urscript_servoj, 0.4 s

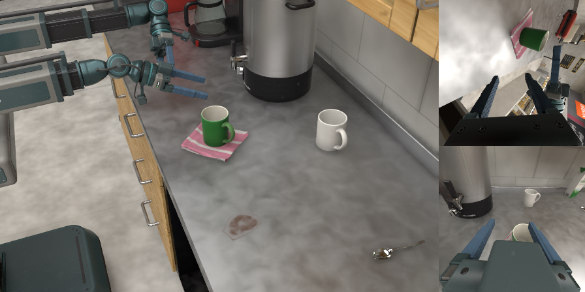R joints -2 8 8 -33 -26 36, 681 -210 160, 90 -22 -38, -23 -97 0, 76. L joints -2 106 100 55 -96 -161, 622 -48 115, -14 -81 -56, 29 -58 76, 59. Torso joints 641. Camera 351 -1346 890, 24 74 -62, 94 -34 -4
servoj([-0.0280, 0.008, 0.008, -0.5737, -0.4625, 0.6245]) # right
rq_move(13) # right
servoj([-0.0401, 0.106, 0.100, 0.9680, -1.6826, -2.8171]) # left
rq_move(67) # left
set_torso([0.641])

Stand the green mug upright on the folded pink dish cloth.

servoj([-0.0802, 0.008, 0.008, -0.8307, -0.4181, 0.8755]) # right
rq_move(0) # right
